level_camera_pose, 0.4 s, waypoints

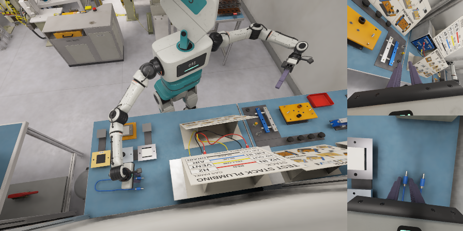R -233 1046 105, 17 99 1, 4 0 -100, 28. L 679 835 649, -40 61 -68, -52 -77 -37, 24. Base. Camera 1060, -1 89 46, 100 1 0
R442761276517599501504500400028 L670709412460561432448423463024 B500500500

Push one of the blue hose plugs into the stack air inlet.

R442762276517598500504500400000
